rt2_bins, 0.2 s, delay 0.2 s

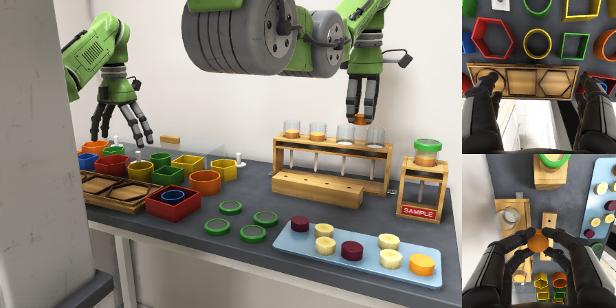R 568 -287 199, -1 0 -100, -100 0 1, 8, tips 19 -12 145, 18 12 145, -18 14 146, -18 -15 146. L 394 263 138, 0 0 -100, 0 -100 0, 126, tips 18 74 147, 18 -74 147, -18 -74 147, -18 74 147. Base. Camera -295 -391 387, 85 43 -31, 44 -90 -2

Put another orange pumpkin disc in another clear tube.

0 146 138 124 128 128 128 255 128 128 128 128 128 128 128 128 128 128 128 128 128 128 128 128 128 128 0 128 128 128 128 128 128 128 128 128 128 128 128 128 128 128
